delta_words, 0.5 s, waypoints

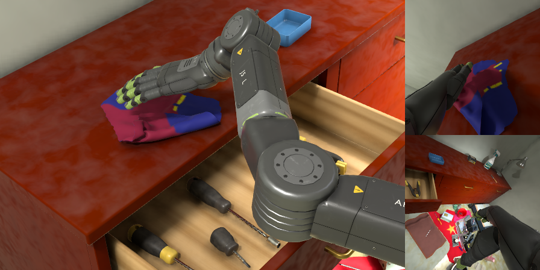R 553 470 767, 0 100 0, -4 0 100, 96, tips 15 -12 123, 21 106 124, 4 106 125, -13 107 122, -28 104 102. L -74 682 927, -14 99 9, 96 16 -24, 29, tips 56 -104 74, 27 -143 97, 4 -153 102, -18 -145 97, -40 -123 85. Camera 1466, -3 62 78, 100 5 0

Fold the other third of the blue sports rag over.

R right 0 L right 28 up 2 away 90 ccw 9 tipright 1 open 1t499500500i500500500m500500500r500500500l500500500
